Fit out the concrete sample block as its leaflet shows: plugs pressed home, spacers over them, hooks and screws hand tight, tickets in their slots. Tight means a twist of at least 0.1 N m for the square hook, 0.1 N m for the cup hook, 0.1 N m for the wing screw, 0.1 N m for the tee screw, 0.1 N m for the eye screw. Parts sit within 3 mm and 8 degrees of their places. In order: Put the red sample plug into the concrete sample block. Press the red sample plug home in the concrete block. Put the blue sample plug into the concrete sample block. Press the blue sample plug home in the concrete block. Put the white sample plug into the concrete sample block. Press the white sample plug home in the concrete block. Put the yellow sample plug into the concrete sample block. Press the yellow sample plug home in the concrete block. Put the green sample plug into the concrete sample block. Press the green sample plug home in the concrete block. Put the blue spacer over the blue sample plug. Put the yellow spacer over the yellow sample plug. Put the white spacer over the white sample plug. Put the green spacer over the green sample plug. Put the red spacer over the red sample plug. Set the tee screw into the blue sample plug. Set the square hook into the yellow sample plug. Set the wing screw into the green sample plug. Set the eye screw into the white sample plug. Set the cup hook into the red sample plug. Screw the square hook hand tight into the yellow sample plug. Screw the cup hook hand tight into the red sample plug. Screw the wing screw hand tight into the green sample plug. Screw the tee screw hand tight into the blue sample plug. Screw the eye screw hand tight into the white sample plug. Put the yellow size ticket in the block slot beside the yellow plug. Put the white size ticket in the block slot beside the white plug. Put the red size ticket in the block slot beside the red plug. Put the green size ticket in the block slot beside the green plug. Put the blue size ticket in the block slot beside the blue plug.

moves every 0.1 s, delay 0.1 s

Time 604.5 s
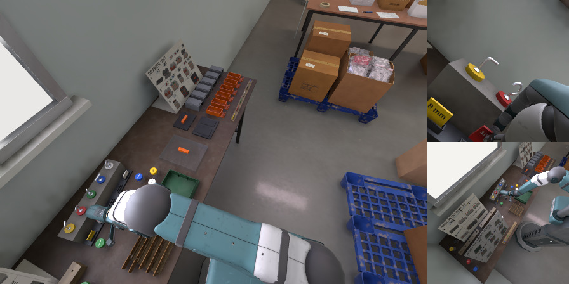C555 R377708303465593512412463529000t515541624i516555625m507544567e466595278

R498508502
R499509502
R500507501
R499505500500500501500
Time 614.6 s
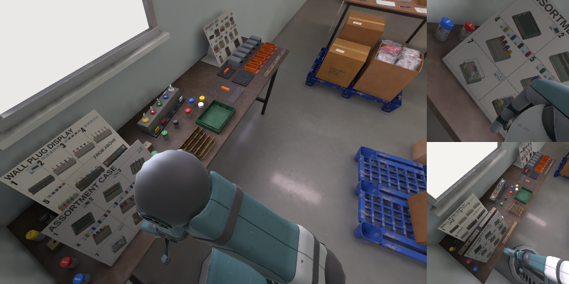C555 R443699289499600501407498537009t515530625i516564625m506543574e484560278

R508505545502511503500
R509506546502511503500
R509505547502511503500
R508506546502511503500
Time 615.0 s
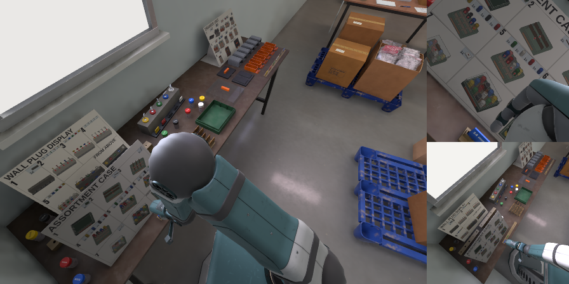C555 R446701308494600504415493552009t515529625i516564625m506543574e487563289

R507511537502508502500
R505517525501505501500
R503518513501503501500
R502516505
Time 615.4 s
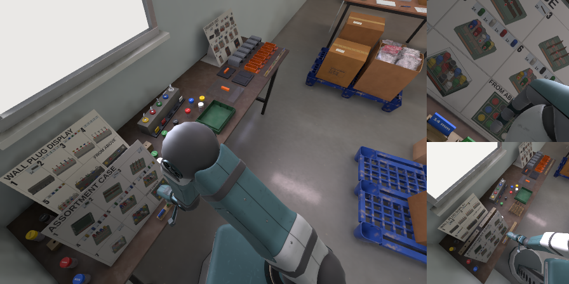C555 R448707321492600506421490561009t515529625i516564625m506543574e487571297

R502510501
hold
hold
hold
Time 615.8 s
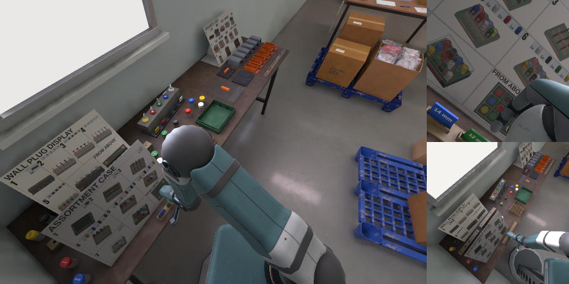C555 R449710322492599506421490561009t515529625i516564625m506543574e486573298

R496504500500499500500
R493509500
R495512500
R499512500
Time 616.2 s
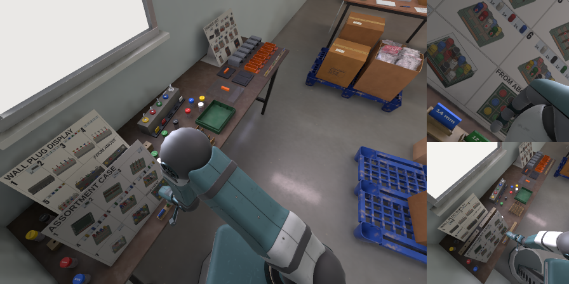C555 R447713322492599506421490560009t515529625i516564625m506543574e484576298

R501507500
hold
R500500500
hold
Rt500506500i500495500
hold
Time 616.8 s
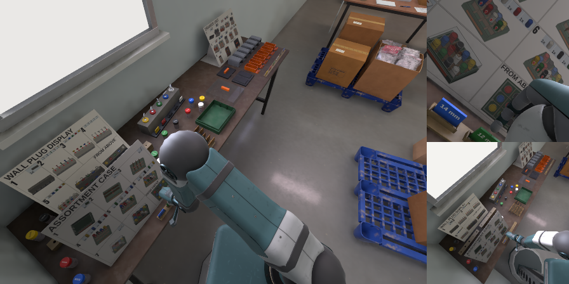C555 R447715322492599506421490560009t515530625i516564625m506543574e483578299

R499500499t500506500i500495500
Rt500506500i501495500
Rt500505500i501495500
Rt500505500i501494500
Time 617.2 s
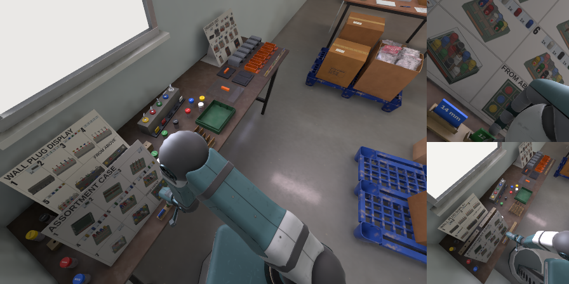C555 R446715322492599506421490560000t515537625i516557626m506543574e483578299

Rt500505500i500495500
Rt500504499i500497499
Rt501506497i501494497m500500498
Ri501495497m500500497
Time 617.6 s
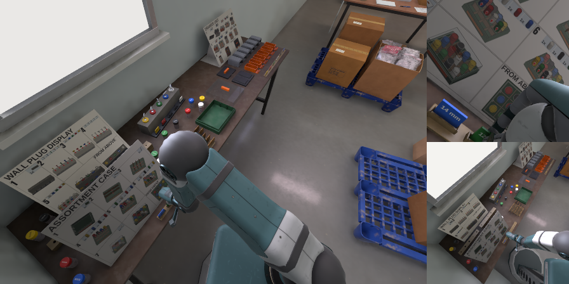C555 R446715322492599506421490560000t515540625i516554626m506543574e483578299

R500499501m500500497
R499496501t500507498m500500497
R499491501m500500497
R499487500
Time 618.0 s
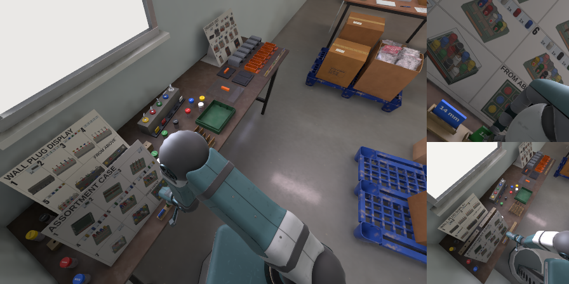C555 R446714322492599506421490560000t515541624i516555625m506544570e484577298

R500486499m500500497
R500486499
R500491500
hold
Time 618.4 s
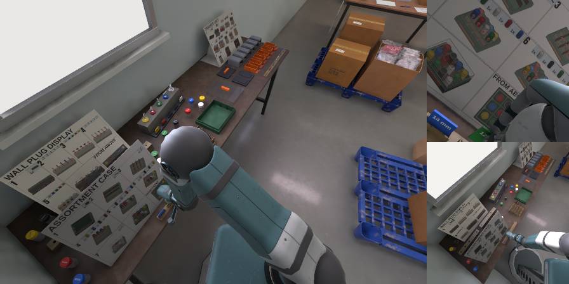C555 R446708322492599506421490560000t515541624i516555625m506544567e486572297

hold
R500492500
R500482500
R500474500
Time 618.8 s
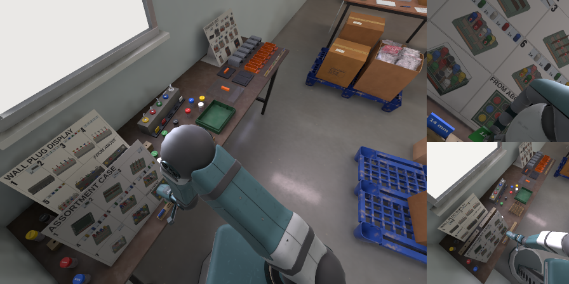C555 R446706322492599506421490560000t515541624i516555625m506544567e487568295

R500470501
R500475500
R500483500
R500491500
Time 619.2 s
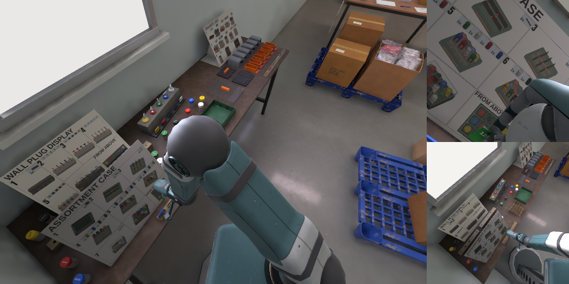C555 R446695322492599506421490560000t515541624i516555625m506544567e492559292

hold
hold
hold
B502500499
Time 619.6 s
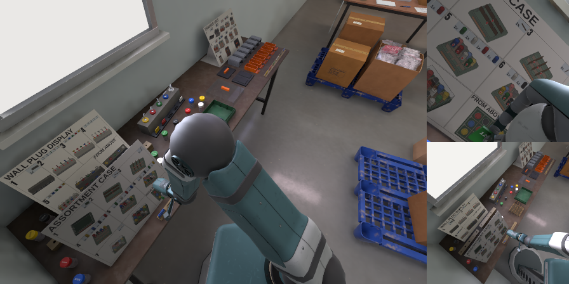C555 R446693322492599506421490560000t515541624i516555625m506544567e493558291

B507500498
B515500496
B524500494
B532500492
